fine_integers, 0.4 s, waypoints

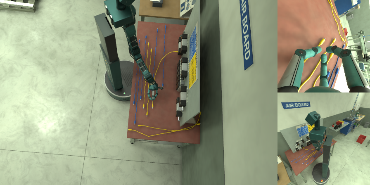R 83 -547 52, -39 -74 -55, -89 17 42, 16, tips 0 -16 152, 14 8 152, -14 8 153. Base. Camera -346 -1001 2122, 15 26 -95, 90 -43 3
8321,-54663,5200,15596,-15092,3205,1623,0,-1647,15220,1391,803,15199,-1448,836,15269,0,0,0

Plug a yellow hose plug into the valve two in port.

7142,-58091,1814,15601,-14987,3303,1622,0,-1632,15215,1366,838,15184,-1435,824,15189,1,-1,0
